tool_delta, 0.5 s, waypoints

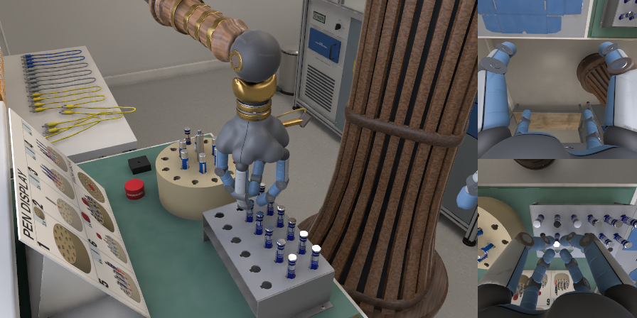R 29 521 652, 0 100 0, -33 0 -95, 22, tips 0 -21 179, 21 0 179, 0 21 178, -21 0 178. L 396 333 382, 0 100 0, -95 0 32, 195, tips 0 110 179, 110 0 179, 0 -110 179, -110 0 179. Camera 1482, 1 56 83, 100 -1 0

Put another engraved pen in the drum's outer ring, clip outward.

R500500526500500501501t500500500m500500500r500500500 L501500501500500500500
